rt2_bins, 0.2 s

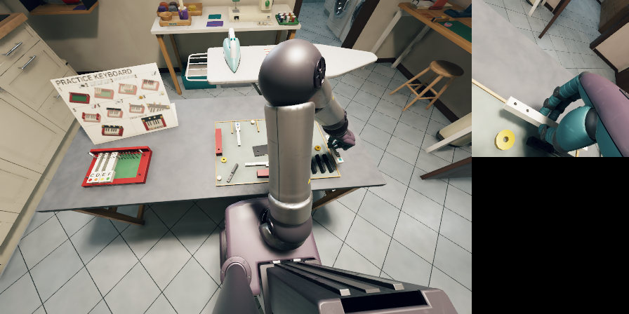R 370 -320 78, 0 -4 -100, 2 -100 4, 8, tips 15 34 124, 23 57 125, 6 58 125, -10 42 57, -22 42 51. Base. Head -4 60. Camera 8 148 666, 50 -4 -87, -8 -100 0

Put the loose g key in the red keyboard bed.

0 129 143 131 128 128 128 255 128 127 128 129 129 128 128 128 128 128 128 128 128 128 128 128 128 128 128 128
